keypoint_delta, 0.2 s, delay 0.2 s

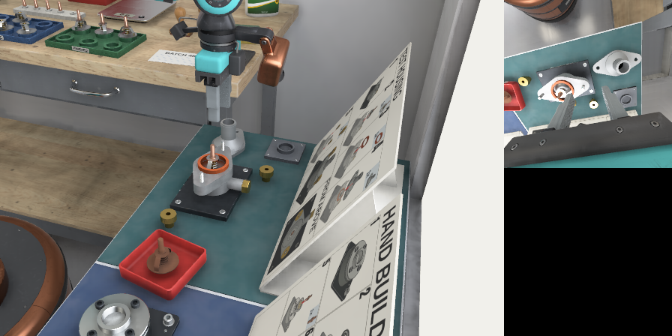R -50 426 803, 0 100 0, 29 0 96, 50. Camera 569, 1 57 82, 100 -3 0

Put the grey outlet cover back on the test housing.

R512547585501500500501499500
